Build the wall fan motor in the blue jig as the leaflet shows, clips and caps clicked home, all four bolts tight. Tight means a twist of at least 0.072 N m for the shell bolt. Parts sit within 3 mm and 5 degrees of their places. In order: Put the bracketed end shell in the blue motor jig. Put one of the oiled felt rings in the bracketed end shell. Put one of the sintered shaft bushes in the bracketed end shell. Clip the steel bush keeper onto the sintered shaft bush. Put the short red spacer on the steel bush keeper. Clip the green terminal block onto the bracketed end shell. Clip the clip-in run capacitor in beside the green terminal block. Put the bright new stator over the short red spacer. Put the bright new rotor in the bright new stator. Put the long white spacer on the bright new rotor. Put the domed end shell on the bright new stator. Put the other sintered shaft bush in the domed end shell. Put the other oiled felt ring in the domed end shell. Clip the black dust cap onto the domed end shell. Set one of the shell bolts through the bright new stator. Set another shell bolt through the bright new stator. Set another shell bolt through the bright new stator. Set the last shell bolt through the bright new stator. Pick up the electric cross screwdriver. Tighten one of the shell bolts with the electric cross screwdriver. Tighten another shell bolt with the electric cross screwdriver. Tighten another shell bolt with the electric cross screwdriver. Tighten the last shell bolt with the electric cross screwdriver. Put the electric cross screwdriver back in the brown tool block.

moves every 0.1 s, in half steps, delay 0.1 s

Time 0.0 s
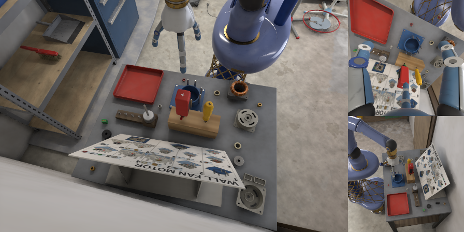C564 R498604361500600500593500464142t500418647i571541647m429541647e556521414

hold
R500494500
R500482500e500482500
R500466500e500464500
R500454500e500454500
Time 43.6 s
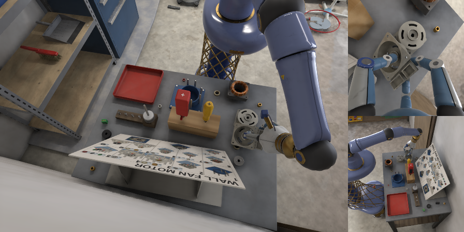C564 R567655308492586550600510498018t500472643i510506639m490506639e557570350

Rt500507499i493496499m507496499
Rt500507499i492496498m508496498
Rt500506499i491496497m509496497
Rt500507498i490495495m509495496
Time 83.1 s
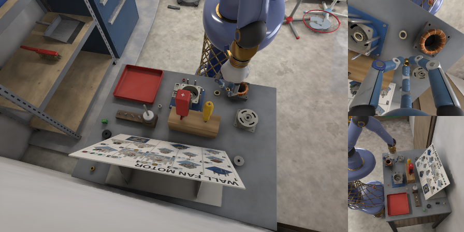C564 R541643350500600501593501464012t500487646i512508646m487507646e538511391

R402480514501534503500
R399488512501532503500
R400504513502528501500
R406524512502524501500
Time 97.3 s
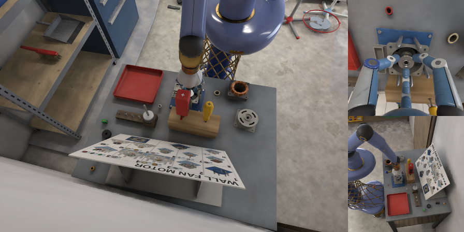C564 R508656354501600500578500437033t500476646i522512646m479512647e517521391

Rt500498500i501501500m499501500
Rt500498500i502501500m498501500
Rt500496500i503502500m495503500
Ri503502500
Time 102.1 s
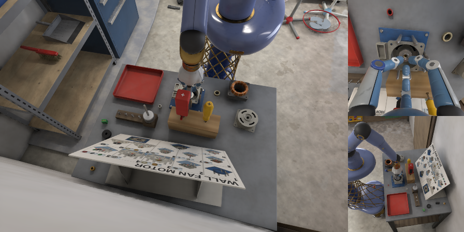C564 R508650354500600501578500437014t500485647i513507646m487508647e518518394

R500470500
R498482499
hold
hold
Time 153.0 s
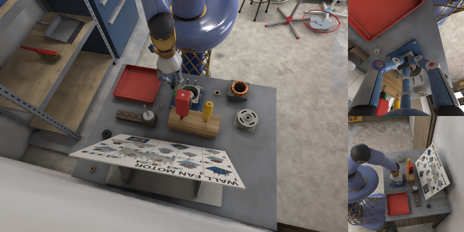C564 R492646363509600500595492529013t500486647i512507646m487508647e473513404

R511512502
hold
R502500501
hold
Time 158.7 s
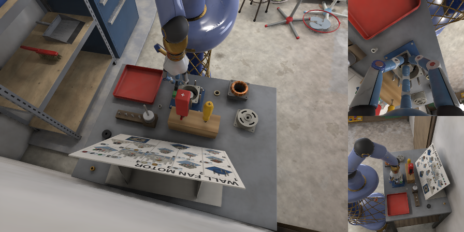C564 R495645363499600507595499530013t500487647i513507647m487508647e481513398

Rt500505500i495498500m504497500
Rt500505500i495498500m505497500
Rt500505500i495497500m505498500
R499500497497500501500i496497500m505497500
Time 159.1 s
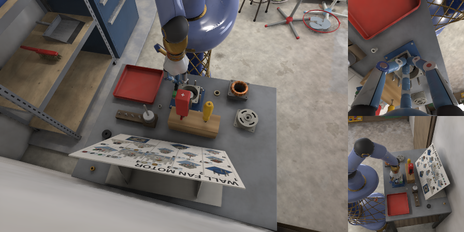C564 R495645363499600507595499530002t500493647i508505647m491505647e481513398

R501500491492500497500t500509495i489493493m511494493
R502500489489500498500t500518489i478487484m521487484
R503502492491500499500t500525483i470482474m530482474
R501506496t500532475i463478461m537478462
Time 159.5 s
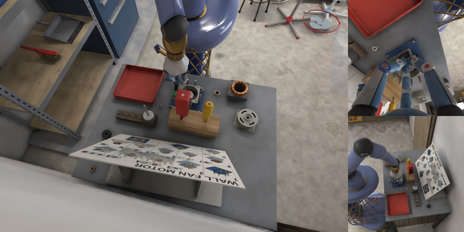C564 R495646361499600502595500530000t500495647i505504647m494504647e482512399

R498508499498500499500
R496508499i464478462
R496508499
R496512499
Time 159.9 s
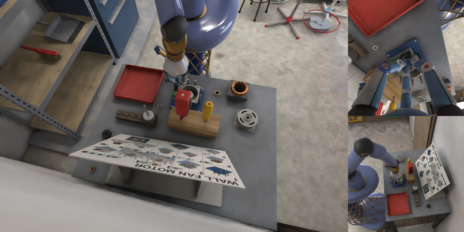C564 R495647361500600501595500530000t500496646i505504647m495504646e481513398

R494512501
R494510501
R497508501
R500506500
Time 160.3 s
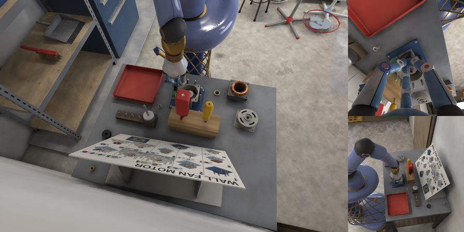C564 R494648361500600501595500530000t500496646i504504646m495504646e481514397

R503500499
R503492499t500531476
R503482499
R500480500
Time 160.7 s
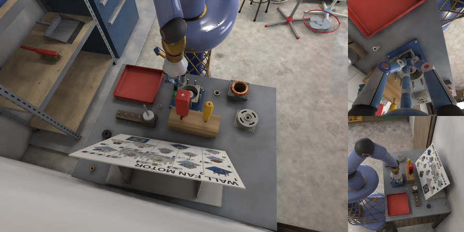C564 R495647361500600501595500530000t500496646i505504646m495504646e481513399

R500482500
R500486500
hold
hold
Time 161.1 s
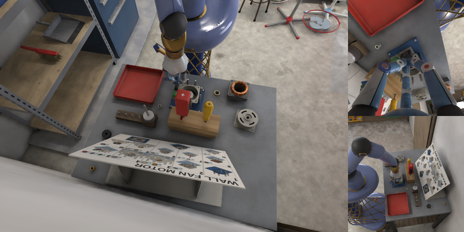C564 R495644361500600501595500530000t500496646i505504646m495504646e481511401

hold
hold
R500498500
hold
hold
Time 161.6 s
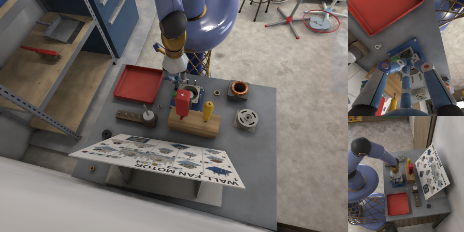C564 R495643361500600501595500530000t500496646i505504646m495504646e481511401

hold
R502512504498500499500
R507524507
R506522506
R502516504
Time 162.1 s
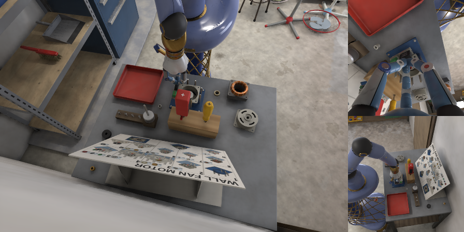C564 R495646362500600500595500530000t500496646i505504646m495504646e481512399

R498510503
R495508504
R493510503
R493510503
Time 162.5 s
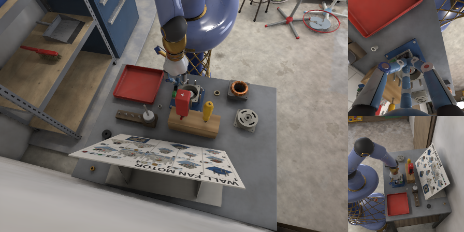C564 R495648362500600500595500530000t500496646i505504646m495503646e482513398

hold
hold
R503502499
R506494499
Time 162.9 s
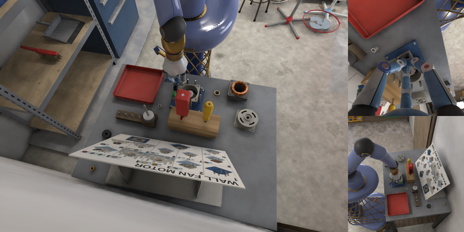C564 R494648363501600500595499530000t500496646i505504646m495504646e481513398

R504484501m536479463
R500478500
R500480500
R501484498
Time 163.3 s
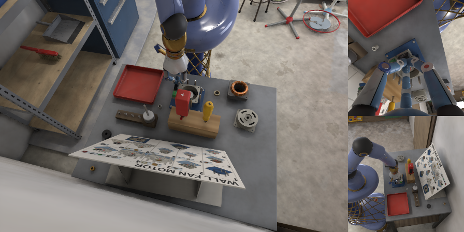C564 R495646363500600500595500530000t500496646i505504646m495504646e482512400

R500490500
hold
hold
hold
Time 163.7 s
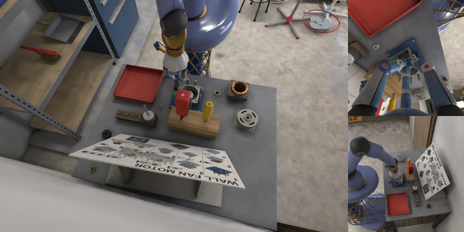C564 R495644363500600500595500530000t500496646i505504646m495504646e482510402

hold
R514492500500506500500t500524482i470481470m531482471
R531486501500512500500t500495498i497497494m504497494
R545490504500522500500t500459503i534518503m466519503
R551498503500532500500t500447501i548528501m452528501
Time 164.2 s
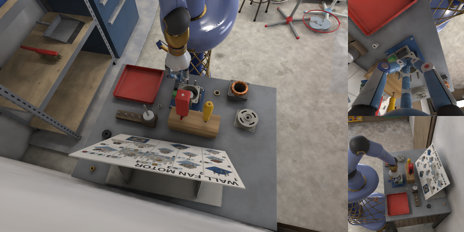C564 R499642363500600500597500524000t500491646i506503645m493503645e486509402

R549504501500536500500t500456501i546527501m455527501
R547504502500538500500t500475497m474516497
R544504503500538500500
R539504502498538499500m496502499
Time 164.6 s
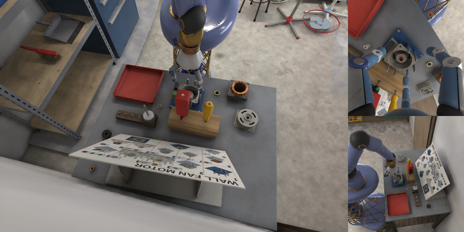C564 R508642363500600500600500501103t500441648i552530648m448530648e492509400

R538504501498538499500
R537504503501538498500
R535506502501536498500
R532506502500538500500
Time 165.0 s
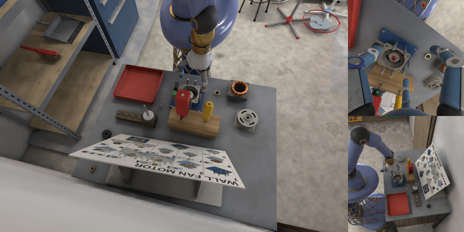C564 R517643364500600500595500470112t500436647i556532647m445532647e500509397

R535506502500538500500
R535504502498538499500
R532504502498536499500
R532504502501536498500
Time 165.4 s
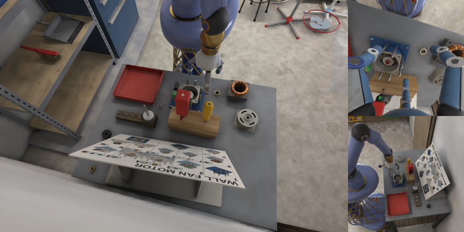C564 R524645364500600500583500445112t500436647i556532647m445532647e507509396

R532506502501538498500
R531506501500538500500
R532506502500538500500
R532504502500538500500
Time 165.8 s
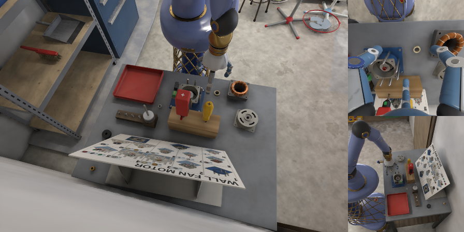C564 R530646364500600500568500426112t500436647i556532647m445532647e512510395

R532504502500538500500
R533506500498536499500
R535506502498536499500
R534506503501538498500
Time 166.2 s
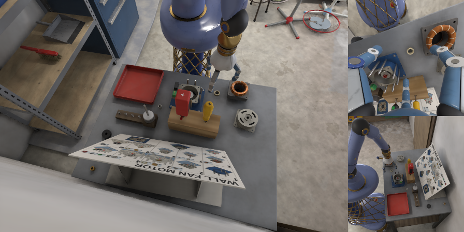C564 R537647364500600500545500411112t500436647i556532647m445532647e518511394

R534506503501538498500
R535506502500538500500
R538506501500536500500
R539508502500536500500
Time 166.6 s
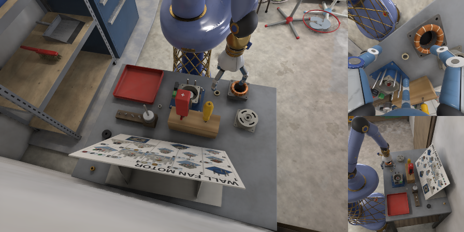C564 R544648365500600500518500402112t500436647i556532647m445532647e525512394

R541510503498538499500
R545510504498538499500
R548512503500536500500
R547516502500532500500
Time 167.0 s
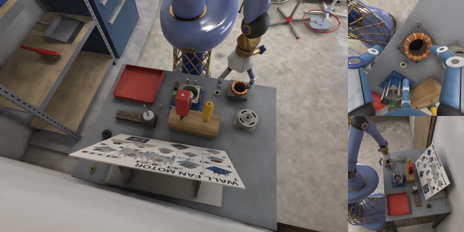C564 R553650365500600500491500400112t500436647i556532647m445532647e533514395

R539520502501522498500
R528518502499512497500
R513512502498506499500
hold
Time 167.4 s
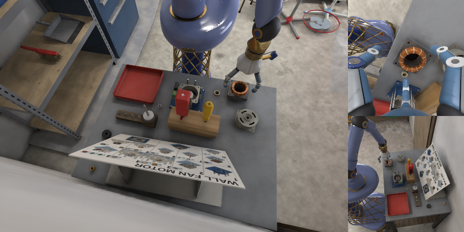C564 R561654365500600500474500404112t500436647i556532647m445532647e540518394

R500500500
hold
hold
hold
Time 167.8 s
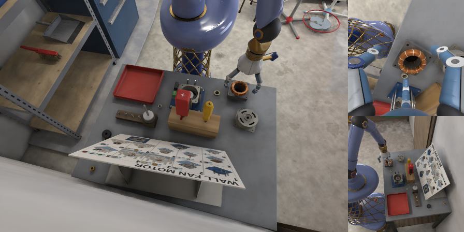C564 R562655365500600500473500404112t500436647i556532647m445532647e541518394

R498516499
R497532498503498499500
R497536498
R498528499
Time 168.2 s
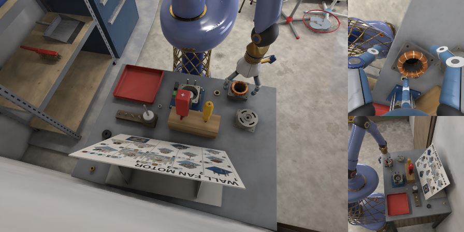C564 R561660365500600501473501404112t500436647i556532647m445532647e542522390

R500516500
R500506500
hold
hold
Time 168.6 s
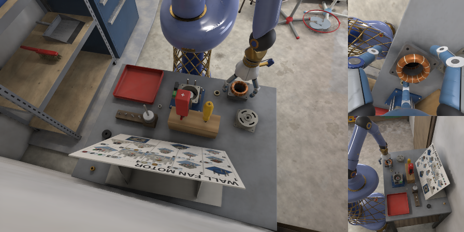C564 R561662365500600501473501404112t500436647i556532647m445532647e543524389

R500500500t500506500i498499500m502499500
Rt500509500i496498500m504498500
Rt500507500i496497500
Rt500502500i496497500m504497500
Rt500499500i496497500m504497500
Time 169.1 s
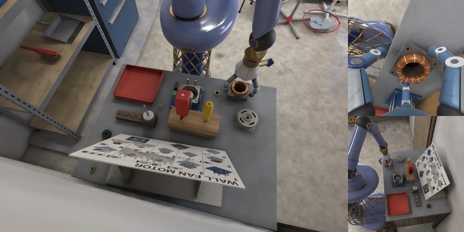C564 R561662365500600501473501404099t500443647i550529647m450529647e543524389

Rt500499500i496498500m504497500
Rt500501500i495498500m505498500
Rt500503500i495498500m501500500
Rt500504500i500501500
hold
Rt500503500
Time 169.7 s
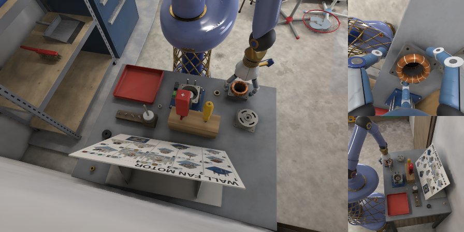C564 R561662365500600501473501404095t500446647i549528647m451528646e543524389

hold
Rt500503500
Rt500504500
Rt500504500
Rt500504500
Rt500504500
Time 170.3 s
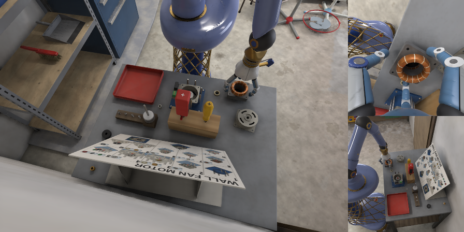C564 R561662365500600501473501404092t500451647i549529647m451528646e543524389

Rt500504500
Rt500505500
Rt500505500
Rt500505500
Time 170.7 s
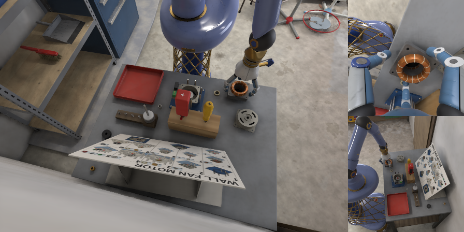C564 R561662365500600501473501404089t500456647i549529647m451528646e543524389

Rt500505500
Rt500505500
Rt500505500
Rt500505500
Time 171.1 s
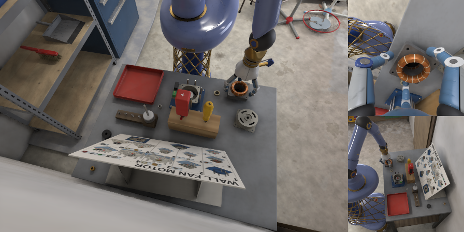C564 R561662365500600501473501404085t500463647i549529647m451528646e543524389

Rt500505500
Rt500505500
Rt500505500
Rt500501500i499499500
